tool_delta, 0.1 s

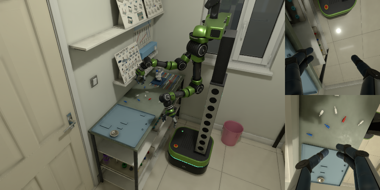R -20 938 1613, 1 100 0, 99 -1 -12, 18, tips 0 -18 146, 12 17 146, -12 17 147. L 229 1089 1193, 0 100 0, 69 0 -73, 98, tips 0 58 146, 12 -57 147, -12 -57 147. Base. Camera 1980, 0 56 83, 100 0 0

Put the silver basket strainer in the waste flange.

R440478501501499490501t500500500i500500500m500500500 L500500500500500500501i500500500m500500500 B500500500
